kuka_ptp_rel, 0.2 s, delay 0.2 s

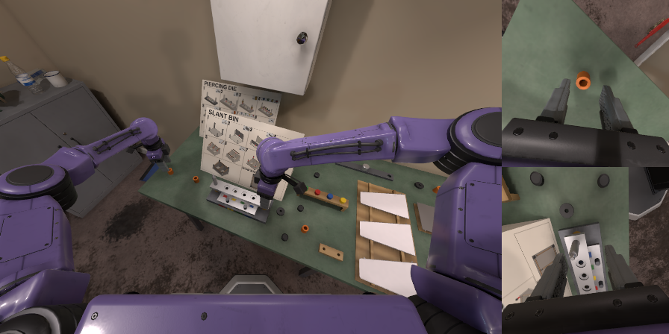R joints 116 28 63 116 -51 -81 35, 401 -57 160, 0 0 -100, -92 38 0, 56. L joints 91 44 66 58 -52 -84 -47, 616 393 62, 0 0 -100, 99 13 0, 44. Torso joints 783. Base. Head 0 52. Camera 126 0 672, 62 0 -79, 0 -100 0

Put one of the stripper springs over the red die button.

R: PTP_REL {A1 0.04, A2 0.02, A3 0.02, A4 0.00, A5 0.06, A6 -0.04, A7 -0.01}
L: PTP_REL {A1 -2.41, A2 -0.54, A3 1.09, A4 -1.09, A5 -1.36, A6 1.54, A7 -0.76}
